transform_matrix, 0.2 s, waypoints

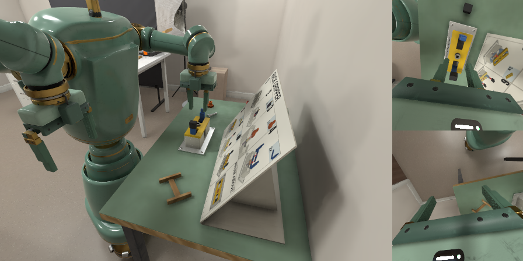R 287 -379 973, 0 0 -100, 0 100 0, 110. L 479 -31 939, -1 1 -100, 100 -1 -1, 41. Base. Camera 659 -643 1254, -25 80 -55, 96 29 -1
right matrix: -1.000 0.000 -0.001 0.287 0.000 1.000 -0.001 -0.379 0.001 -0.001 -1.000 0.973; gripper: 0.110
left matrix: 0.005 1.000 -0.009 0.479 1.000 -0.005 0.010 -0.031 0.010 -0.009 -1.000 0.939; gripper: 0.041
base: 0.000 0.000 0.000

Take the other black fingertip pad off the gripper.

right matrix: -1.000 0.000 -0.001 0.287 0.000 1.000 0.000 -0.379 0.001 0.000 -1.000 0.973
left matrix: 0.005 1.000 -0.002 0.478 1.000 -0.005 -0.001 -0.065 -0.001 -0.002 -1.000 0.938
